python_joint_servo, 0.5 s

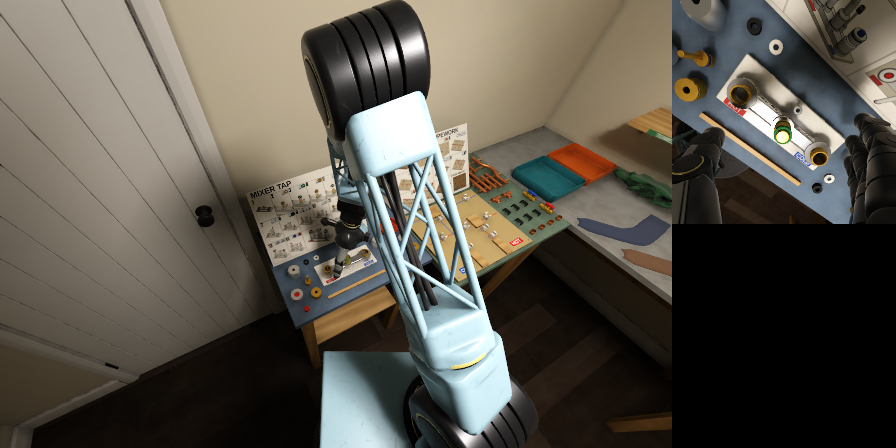R joints -35 37 -20 126 39 22 7, 555 171 89, 2 4 -100, 91 -41 1, 152, tips 0 -87 178, 30 93 177, 0 89 179, -30 92 177. Torso joints 581. Base. Camera 17 205 907, 64 1 -77, 1 -100 0
arm.servo_j([-0.617, 0.638, -0.351, 2.197, 0.683, 0.379, 0.114])
arm.gripper.move(0.152)
arm.move_thumb(0.000, -0.087, 0.178)
arm.move_index(0.030, 0.093, 0.177)
arm.move_middle(0.000, 0.089, 0.179)
arm.move_ring(-0.030, 0.092, 0.177)
torso.move(0.581)
base.move(0.000, 0.000, 0.000)

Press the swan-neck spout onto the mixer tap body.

arm.servo_j([-0.586, 0.627, -0.349, 2.179, 0.648, 0.387, 0.060])
arm.gripper.move(0.142)
arm.move_thumb(0.000, -0.082, 0.176)
arm.move_index(0.030, 0.081, 0.178)
arm.move_middle(0.000, 0.081, 0.178)
arm.move_ring(-0.030, 0.081, 0.178)
